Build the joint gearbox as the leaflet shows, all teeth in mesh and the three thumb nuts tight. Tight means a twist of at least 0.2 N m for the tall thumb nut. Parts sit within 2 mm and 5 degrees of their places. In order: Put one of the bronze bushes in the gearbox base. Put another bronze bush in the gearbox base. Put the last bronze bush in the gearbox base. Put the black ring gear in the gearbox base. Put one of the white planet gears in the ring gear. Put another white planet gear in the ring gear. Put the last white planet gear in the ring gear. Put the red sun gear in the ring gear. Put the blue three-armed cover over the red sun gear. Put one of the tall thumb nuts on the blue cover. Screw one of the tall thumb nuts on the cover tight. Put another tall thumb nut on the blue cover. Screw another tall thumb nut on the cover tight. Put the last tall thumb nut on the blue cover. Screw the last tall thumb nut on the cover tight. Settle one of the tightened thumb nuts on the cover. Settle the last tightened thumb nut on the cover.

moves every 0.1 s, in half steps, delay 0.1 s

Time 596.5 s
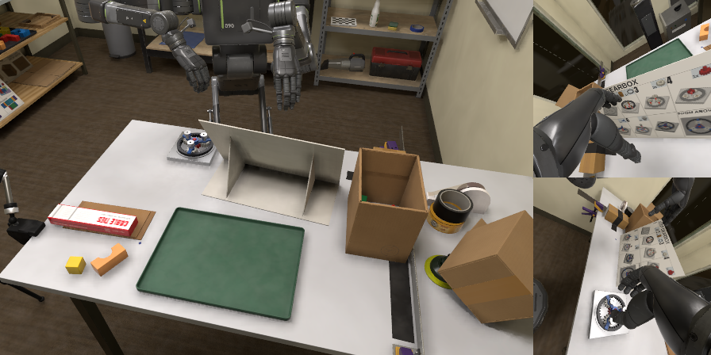C543 R445665546500600499582500442040t514519624i521574625m504574625r487575622l472576609e353614589 L514644494500600501489499599096t515512623i521394624m504394625r487393622l472396602e538650568

hold
hold
hold
hold
hold
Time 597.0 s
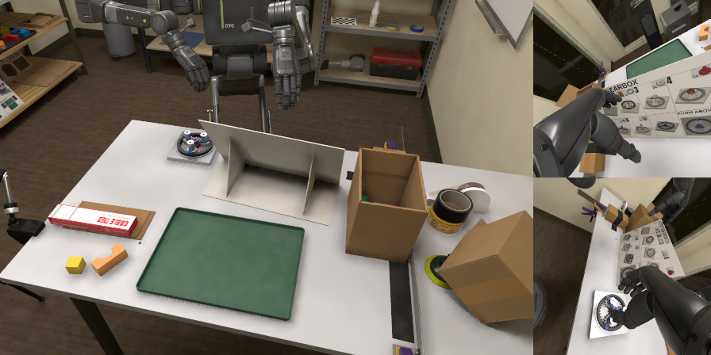C543 R445665546500600499582500442040t514519624i521574625m504574625r487575622l472576609e353614589 L514644494500600501489499599096t515512623i521394624m504394625r487393622l472396602e538650568

hold
hold
hold
hold
hold
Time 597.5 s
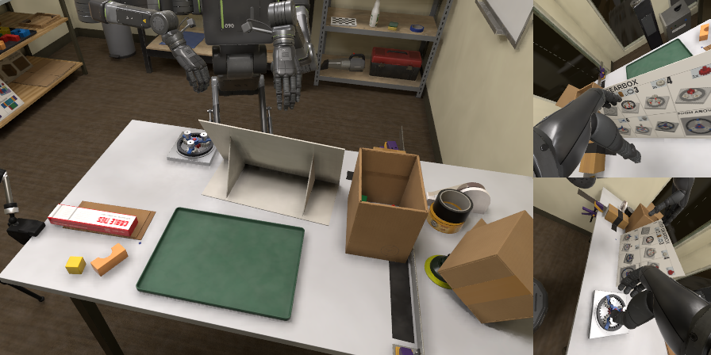C543 R445665546500600499582500442040t514519624i521574625m504574625r487575622l472576609e353614589 L514644494500600501489499599096t515512623i521394624m504394625r487393622l472396602e538650568

done
